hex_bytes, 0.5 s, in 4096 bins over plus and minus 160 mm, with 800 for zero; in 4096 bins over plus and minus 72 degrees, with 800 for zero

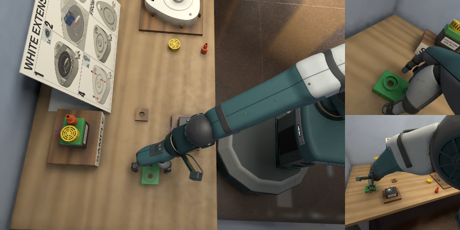R -9 738 74, -1 96 -28, -100 0 3, 49, tips 15 3 124, 15 90 125, 6 44 74. Camera 769, 7 95 31, 100 -7 0

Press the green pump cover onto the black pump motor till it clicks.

7DD80A88D80080080084F7FF8258028007D2800800800800
